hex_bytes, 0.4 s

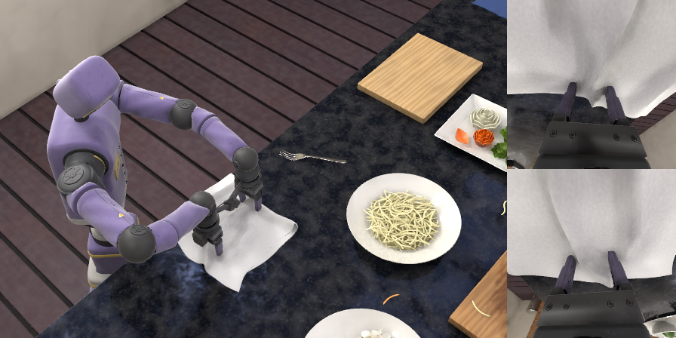R -204 1426 976, 0 100 0, 79 0 -61, 49. L -100 1426 1116, 0 100 0, -79 0 61, 44. Camera 1440, -5 75 65, 100 6 0

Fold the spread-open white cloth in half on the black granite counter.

7FB7B180B8017F77FE85F8078527FF7F37FE801959
